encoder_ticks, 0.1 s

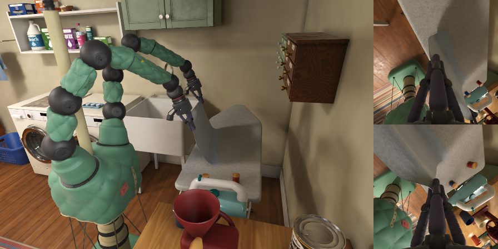R joints -52 34 11 94 -40 47 -19, 452 211 1072, 38 4 -92, 92 11 38, 6. L joints 49 -4 19 92 5 40 41, 405 592 1073, 38 4 -92, 92 11 39, 6. Torso joints 230. Camera 737 -728 1544, -29 86 -42, 95 30 -5
1460,2435,2173,3122,1590,2579,1829,6,2602,2004,2268,3099,2103,2506,2512,6,230

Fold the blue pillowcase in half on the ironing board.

1464,2440,2137,3083,1667,2638,1729,0,2585,2008,2235,3064,2050,2586,2577,0,230
